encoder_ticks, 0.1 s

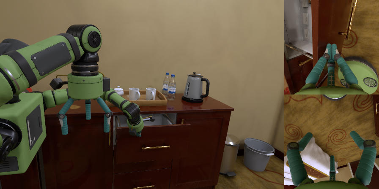R joints 159 53 -119 99 -47 113 -136, 348 -282 438, 0 0 -100, 0 100 0, 102. L joints 100 18 -107 79 72 -96 -91, 597 171 166, 29 49 -82, 54 -79 -28, 2. Torso joints 475. Camera 384 -742 659, 23 94 -26, 97 -22 5
3859,2650,693,3169,1514,3332,500,102,3190,2248,831,2941,2870,960,1018,2,475

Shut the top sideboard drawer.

3859,2649,693,3170,1514,3331,501,102,3207,2341,805,2991,2858,989,986,0,476
